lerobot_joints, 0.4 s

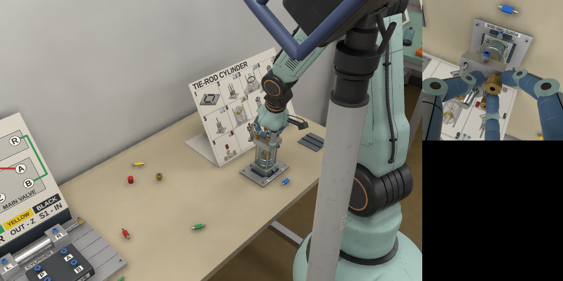R joints 7 8 135 -24 20 -69, 382 -85 166, 22 -18 -96, 14 98 -15, 25, tips 0 -21 146, 17 10 147, -18 10 146. Torso joints 320. Base. Camera -307 653 916, 64 -47 -61, -60 -80 0
{"j1.pos": 7.2, "j2.pos": 7.9, "j3.pos": 135.0, "j4.pos": -23.7, "j5.pos": 20.4, "j6.pos": -68.6, "grip.pos": 18, "thumb_x.pos": 0.0, "thumb_y.pos": -20.6, "thumb_z.pos": 146.5, "index_x.pos": 17.5, "index_y.pos": 9.7, "index_z.pos": 146.8, "middle_x.pos": -18.3, "middle_y.pos": 10.1, "middle_z.pos": 146.2, "t1.pos": 319.8, "forward.pos": 0.0, "left.pos": 0.0, "turn_left.pos": 0.0}

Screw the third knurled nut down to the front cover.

{"j1.pos": 2.0, "j2.pos": 6.1, "j3.pos": 142.9, "j4.pos": -78.1, "j5.pos": 16.3, "j6.pos": -14.0, "grip.pos": 18, "thumb_x.pos": 0.0, "thumb_y.pos": -20.7, "thumb_z.pos": 146.5, "index_x.pos": 18.7, "index_y.pos": 10.3, "index_z.pos": 146.8, "middle_x.pos": -18.3, "middle_y.pos": 11.1, "middle_z.pos": 146.2, "t1.pos": 319.8, "forward.pos": 0.3, "left.pos": -0.2, "turn_left.pos": 0.0}
